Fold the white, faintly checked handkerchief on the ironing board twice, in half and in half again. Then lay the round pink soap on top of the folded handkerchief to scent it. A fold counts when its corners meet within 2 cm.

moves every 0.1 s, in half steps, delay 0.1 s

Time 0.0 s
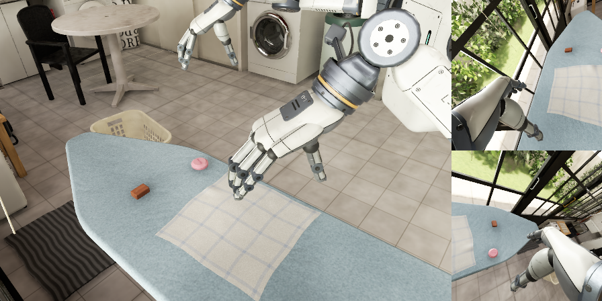C535 R488573447500600500400500495096t515488623i521606624m504606625r487607622l472604602e542550504 L515579344499600500600501506096t515512623i521394624m504394625r487393622l472396602e587571319

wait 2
Li501500500r500511501l500502501
Li502500500m501500500r500542494l502524507
Lm502500500r502564467l506554496
Li502500500r503552448l507562468
Lr502524453l504539454
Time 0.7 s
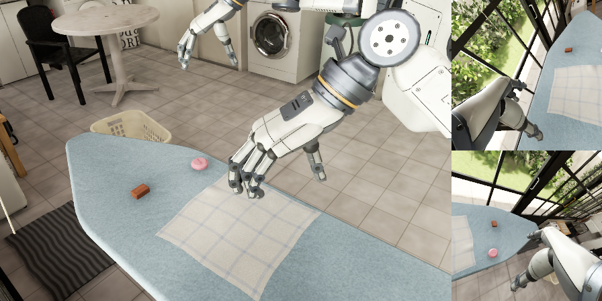C535 R488573447500600500400500495096t515488623i521606624m504606625r487607622l472604602e542550504 L515579344499600500600501506096t515512623i523395624m505394625r488436614l474422609e587571319

Ll502512462
Lr500500493
Lr500500498
Lr500500498l500500498
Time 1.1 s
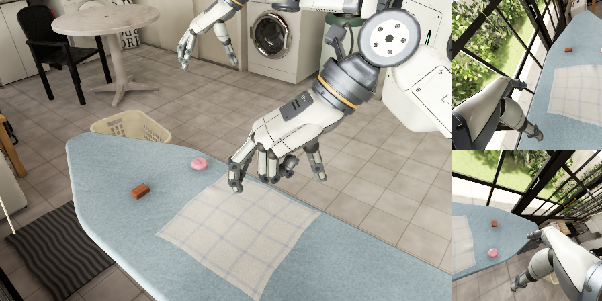C535 R488573447500600500400500495096t515488623i521606624m504606625r487607622l472604602e542550504 L515579344499600500600501506096t515512623i524395624m506394625r490460568l479461562e587571319

Ri501500500r500489501l500498501
Ri502500500m501500500r500458494l502476507
Rm502500500r502436467l506446496
Rm502500500r503448447l507438468
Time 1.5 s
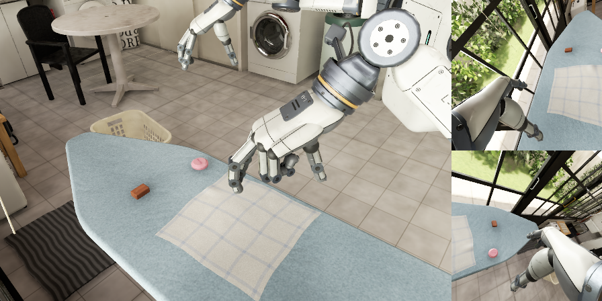C535 R488573447500600500400500495096t515488623i522605624m504606625r487579621l473590608e542550504 L515579344499600500600501506096t515512623i524395624m506394625r490460566l478461560e587571319

Ri501500500r502475456l504461454
Rl502488462
hold
Rr500501495l501501494
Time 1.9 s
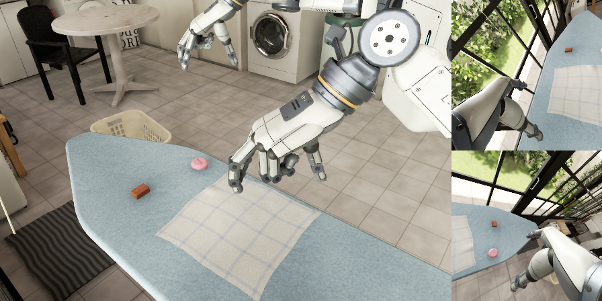C535 R488573447500600500400500495096t515488623i524605624m506606625r490539571l478539563e542550504 L515579344499600500600501506096t515512623i524395624m506394625r490460566l478461560e587571319

Rl500500498
R501502496496500499500
R505504489490500496500
R507506481484502493500e502500504
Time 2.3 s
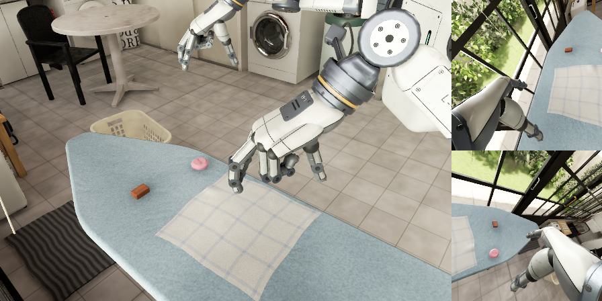C535 R489573446501600498400501495096t515488623i524605624m506606625r490540567l478539560e542550504 L515579344499600500600501506096t515512623i524395624m506394625r490460566l478461560e587571319

R511508474478504491500e502496504
R515508467473504488500e503504506
R519508460464504486500e506506511
R521506454460508481500e507506513
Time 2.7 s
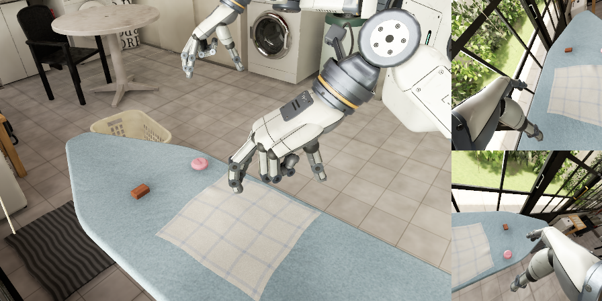C535 R492575439509598480400508497096t515488623i524605624m506606625r490540566l478539560e543551505 L515579344499600500600501506096t515512623i524395624m506394625r490460566l478461560e588571319

R525500450454512476500e507504513
R528494444448514470500e507504513
R529488445442516465500e509508514
R529476445438520458500e510512515
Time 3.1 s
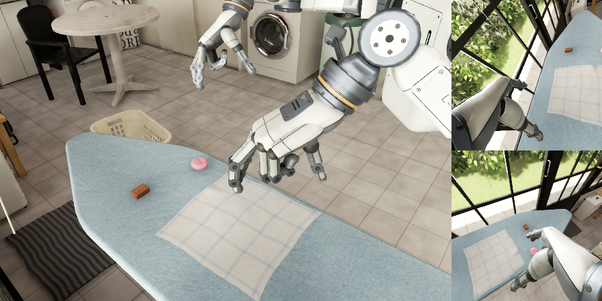C535 R498574426523581446404527499096t515488623i524605624m506606625r490540566l478539560e544552507 L515579344499600500600501506096t515512623i524395624m506394625r490460566l478461560e588571319

R528466447436524451500e510508515
R524454451432528444500e512506517
R516442460429532436500e513508518
R503434473428534427500e513506518
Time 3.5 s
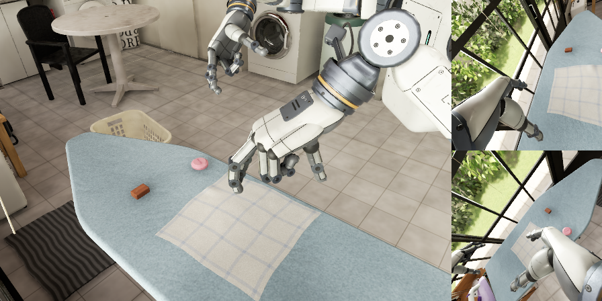C535 R504563414532533411422562495096t515488623i524605624m506606625r490540566l478539560e546553510 L515579344499600500600501506096t515512623i524395624m506394625r490460566l478461560e587571319

R488432486427538420500e513512515
R473430502427540415500e515514517
R459434517424540406500e515510517
R447444527425536405500e512506514
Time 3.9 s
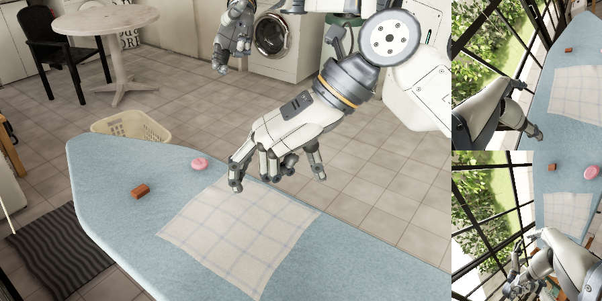C535 R500546411503467405467589468096t515488623i524605624m506606625r490540566l478539560e549555514 L515579344499600500600501506096t515512623i524395624m506394625r490460566l478461560e588570319

R440452532425534405500e507506507
R433468536426532403500e504506504
R429490543426530400500e503506503
R425510550426530398500
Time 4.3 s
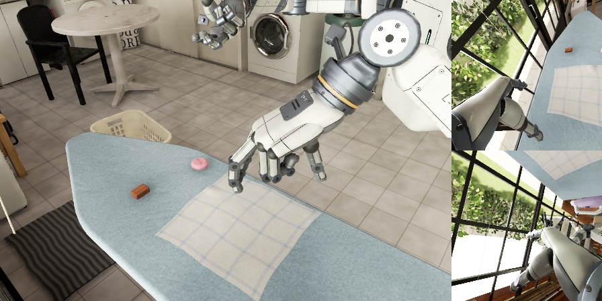C535 R484536420445443439515565426096t515488623i524605624m506606625r490540566l478539560e551556516 L515579344499600500600501506096t515512623i524395624m506394625r490460566l478461560e588570319

R428532556429532397500
R437552556430532399500
R455554521436524407500
R475550468444512417500
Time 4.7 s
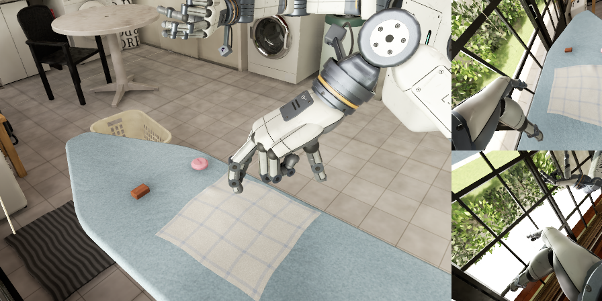C535 R467545432404483479521502402096t515488623i524605624m506606625r490540566l478539560e551557517 L515579344499600500600501506096t515512623i524395624m506394625r490460566l478461560e588571319

R489544430452504425500e460502449
R498550424458504428500
R502562431464508425500
R503576445471516423500
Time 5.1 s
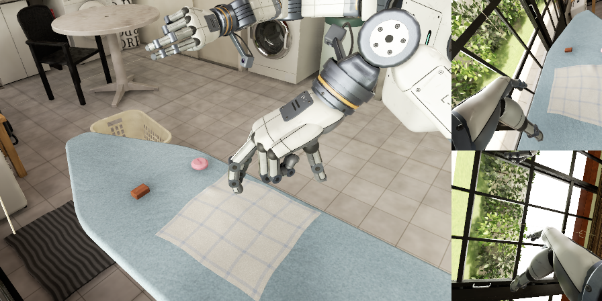C535 R465558419408534481504460408096t515488623i524605624m506606625r490540566l478539560e545557507 L515579344499600500600501506096t515512623i524395624m506394625r490460566l478461560e587571319

R508584453478520421500
R521586454481520421500e477512446
R534580455485518425500
R547574456491516431500
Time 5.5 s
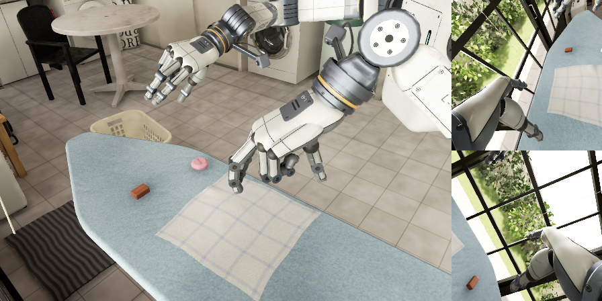C535 R469578408440578483464456418096t515488623i524605624m506606625r490540566l478539560e539558496 L515579344499600500600501506096t515512623i524395624m506394625r490460566l478461560e588571319

R550566465495514438500
R531560493503518450500e493514469
R511560521509520462500e498522479
R502554532510520469500e501522487
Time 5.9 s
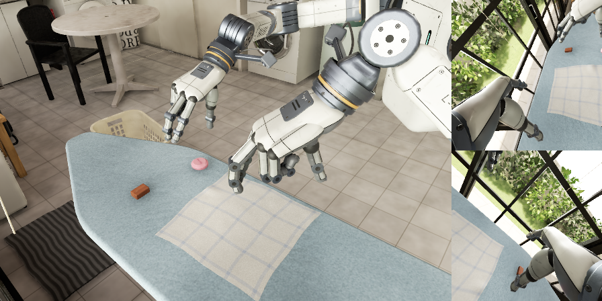C535 R479594404477597489439476425096t515488623i524605624m506606625r490540566l478539560e537561487 L515579344499600500600501506096t515512623i524395624m506394625r490460566l478461560e588571319

R505548530509518473500e503518491
R508538521508514480500e503514494
R508528515507510484500e503512494
R506520514505506489500
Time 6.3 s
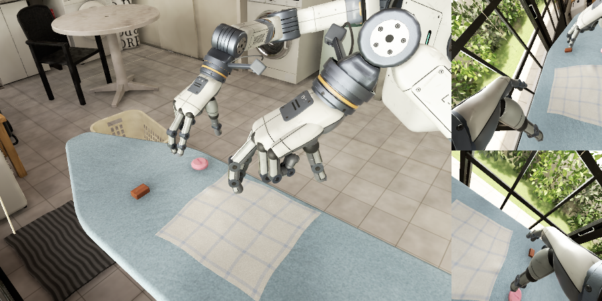C535 R481604410494600497427494432096t515488623i524605624m506606625r490540566l478539560e537565485 L515579344499600500600501506096t515512623i524395624m506394625r490460566l478461560e588571319

R503512508503504494500
hold
hold
hold
R498508493500496500500t500510501i500486501m500489500 L505520513500486500500t500490501i500514501m500511500
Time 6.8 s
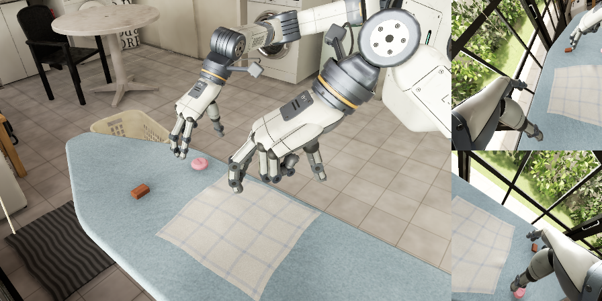C535 R482606412498600499425498434096t515488623i524605624m506606625r490540566l478539560e537566484 L515579344499600500600501506096t515512623i524395624m506394625r490460566l478461560e588571319

R497518486500494500500t500512501i500485501m500488500 L509542525500472500500t500488501i500515501m500512500
R497524483500494500500t500513501i500487500m500488500 L509550531499466501500t500487501i500513500m500512500
R497522483500492500500t500512500i500491500m500488500 L509550531499466501500t500488500i500509500m500512500
R497522486500492500500t500506500i500495500m500490500 L509552531500466500500t500494500i500505500m500510500
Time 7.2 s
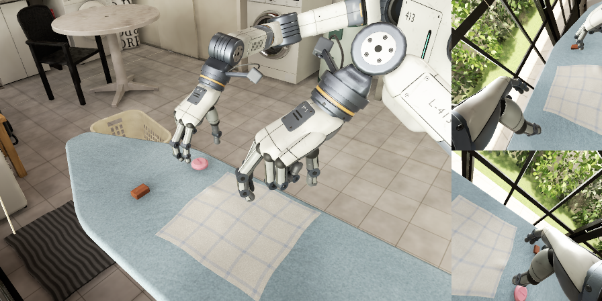C535 R481609409498600499428498431078t515499624i524591625m506595625r490540566l478539560e537568482 L517586348499600500597501522078t515501624i524409625m506405625r490460566l478461560e588574320

R497522483500494500500t500505500i500496500m500495500 L509554531500466500500t500495500i500504500m500505500
R497524483500494500500i500499500 L509554531499468501500i500501500
R497526483499492501500t500508500i500496500m500498500r500500498l501500499 L511556529500468500500t500492500i500504500m500502500r500500499l501500499
R497526486499492501500t500503500i500498500r500500499l501500500 L511558529500466500500t500497500i500502500r501500500l501500500
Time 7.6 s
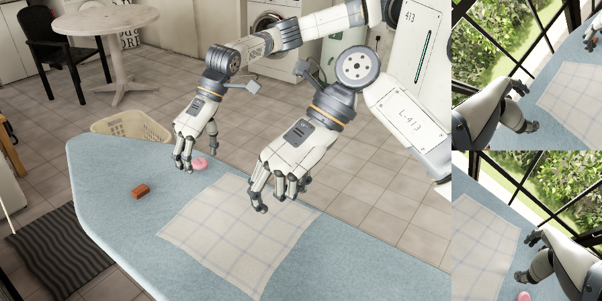C535 R480614406499600499431498427064t515507624i524585625m506586625r490540566l478539560e537569478 L518598355498600499589502546064t515493624i524415625m506414625r490460566l478461560e585581324

R497528483500494500500t500508500i500495500m500494499r500500498l500500498 L509564531500466500500t500492500i500505500m500505500r500500498l501500498
R495532485500494500500t500498500i500502500m500499500r500500501l500500501 L508572529500468500500t500502500i500498500m501500500r500500501l500500501
R497534486500494500500t500498500i500502500m500501500 L508578527499470499500t500502500i500498500
R498536487500494500500 L508584524499474501500m500498500l500500501
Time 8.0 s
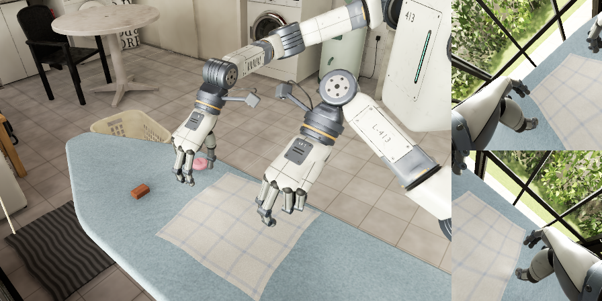C535 R480621402499600498436498424054t515513624i524582625m506582625r490540565l479539558e538572473 L520612362498600499574502567054t515487624i524418625m506417625r490460565l479461559e582590332

R500536489 L508584521499478501500
R500524494 L506552511500488500500
R499508499 L502518504
hold
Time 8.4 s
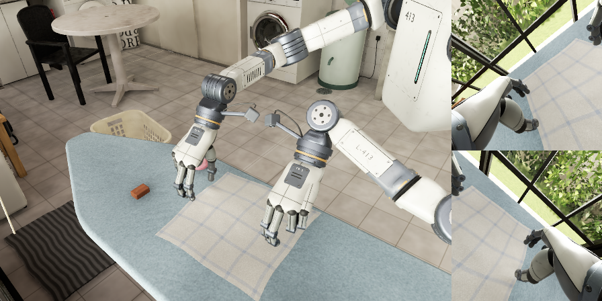C535 R479628400499600498438498422060t515510624i524584625m506584625r490540566l479539560e539575469 L522628366498600498563503578060t515491624i524416625m506415625r490460566l479461560e584598338

hold
R494528497500498500500 L500526494
R489552495 L498552490500498500500
R494548495 L498548490
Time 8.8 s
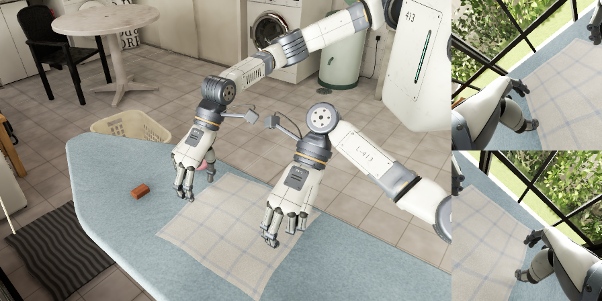C535 R479630400499600498438498422060t515510624i524584625m506584625r490540566l479539560e540576468 L522630366498600498563503578060t515491624i524416625m506415625r490460566l479461560e585598338

R497528497 L500528497
R500516500 L500516500
R500510500 L501510501
R499512501
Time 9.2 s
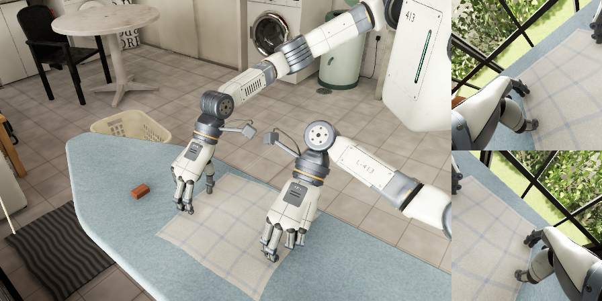C535 R478637399499600498438498421060t515509624i524584625m506584625r490540566l479539560e541578463 L521637365498600498562503579060t514491624i524416625m506415625r490460566l479461560e587599338

hold
L500510500
Rt501502500
R500510503 Lt502501500
R500508503 L501508499
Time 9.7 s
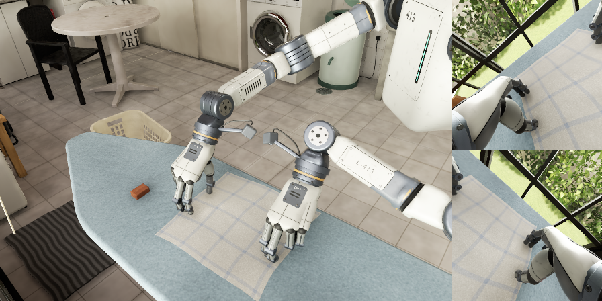C535 R478637399499600499438498421061t515508624i524584625m506584625r490540566l479539560e541577462 L521637365498600499562502579060t514490624i524416625m506415625r490460566l479461560e587600338

R500506503 L503506500
R500504503
Rm501500500 Lt502501501
Rt501502501
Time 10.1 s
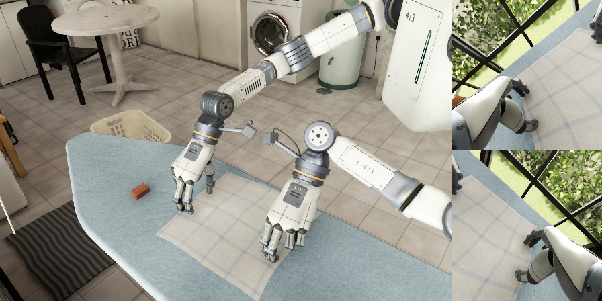C535 R478637399499600499438498421061t515509624i524584625m506585625r490540566l479539560e541578463 L521637365498600499562502579060t514491624i524416625m506416625r490460566l479461560e587600338

Lt501499501
Rt500507500i500497500m500497500r500500499l500500499 L500506500t501493500i500503500m500503500r500500499l500500499
Rt501512499i500494500m499495499r500500497l501500497 Lt501488499i499506500m500506499r500500497l500500497
Rt501516498i500493500m499493499 Lt501499500i500502500m500502500r500499500l501500500
Rt500501500i500499500m500499500r500500501l500500501 Lt501495500i500502500m500502500r500499500
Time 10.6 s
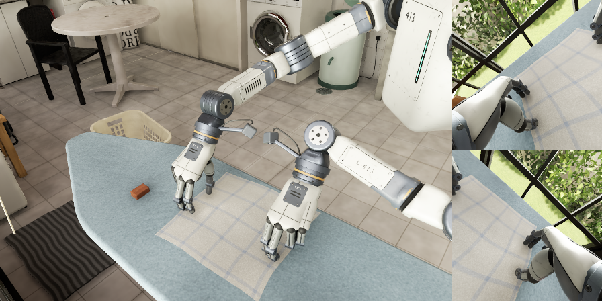C535 R478637399499600499438498421052t515514624i524580625m506581625r490540565l479539558e541578463 L522637365498600499562502578053t514487624i523420625m506419625r490460564l479461558e587600338

Rt500498500i500501500m500500501r500500502l500500502 L500506497497500500500t501491499i500504499m500504499r500499498l500499499
Rt500497501i500499500 Lt501490499m500505499l500500497e498496496
Rt500503500i500496500m500498500 Lt501486498i500506499m500506499r500500497
Rt500499500i500497500m500497500 Lt501485499i500506500m500506500r500500497l501499498
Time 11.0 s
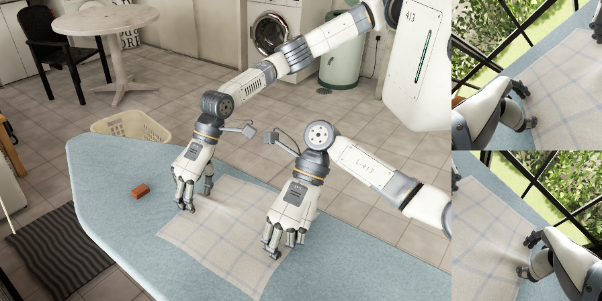C535 R478637399499600498438498421047t515517624i524579625m506580625r490540566l479539559e541578463 L522637365498600498562502578045t514484624i523423625m506423624r490459563l479461557e587599338

Rt500504500i500498500r500500499 Lt501488499i500505500r500500497l501499498
R500506500499500501500t500501500i500498500m500496500r500501500 Lt500503501i500498501m500498501r500501504l500500503
Rt500505500i500497500m500498500r500500499 L500504497499500501500i500498501m500498501l500501504
Rt501511499i500494499m500496499r500500497l500500498 L499504499497500503500t500508501
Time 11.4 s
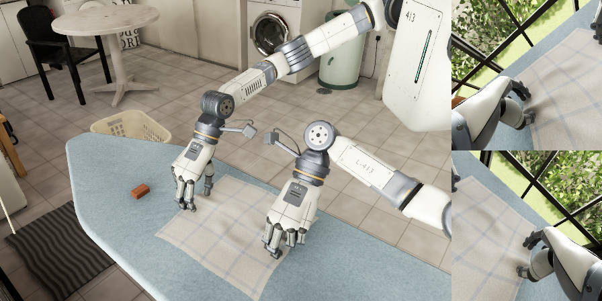C535 R478637399498600498438497421043t515517624i524575625m506576625r490540566l479539559e541578463 L521637365498600498562503578034t515476624i523427625m506426625r490460563l479460557e587599338

R499506501t501515498i499493499m500495499r500500497l501500497 L500506500t500507501
Rt500502500i500499500m500499500r500500501l500500501 Lt501507501
Rt500496501i500504501r500500502l500500502 Lt501507501
R500504500t500496501i501502501m500501501 Lt501504501i500501500
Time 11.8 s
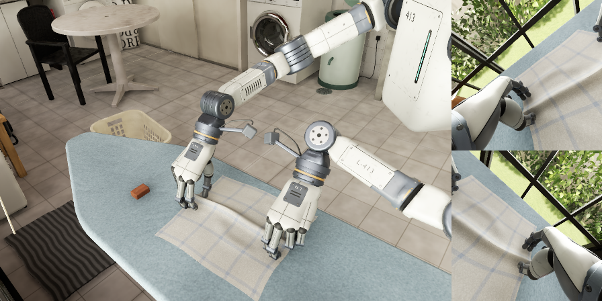C535 R478637399498600498438497421032t515525624i523570625m506573625r490540564l479539558e541578463 L521637364496600497562505578037t514478624i523426626m506426625r490460566l479461559e587599338

Rt500496501m500499501r500500501 Lt501497500i500503499m500502499r500499499
Rt500500501i500496499m500496500 Lt501492499i500505499m500504499r500500497l500500497
R500506503497500500500t500503499m500498499 L504506501499500499500t502488498i500506499m500506499
R500506503t500502500i500496500m500495500 L503506500497500500500t501492499i500504500m500504500r500500497l501500497
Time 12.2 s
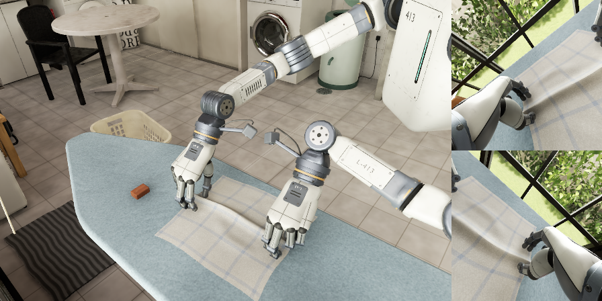C535 R478636399498600497438497421031t515524624i524570625m506571625r490540566l478539560e541578463 L521637365497600497562504578031t514475624i523430625m506428624r490460564l479461558e587599338

Rt500503499i500499500m500499499 Lt501491498i500504499m500504499r500500497l501499498
Rt500507499i500497500m500497500r500500498l501500498 L499504499t501492498i500505499m500505499r500500497l501499498
Rt500501500i500499500m500499500r500501500l501500500 Lt501492498r500500497l500500498
Rt500505500i500497500m500497500r500500499l500500499 Lt501494499i500504500m500504500r500500497l500500498
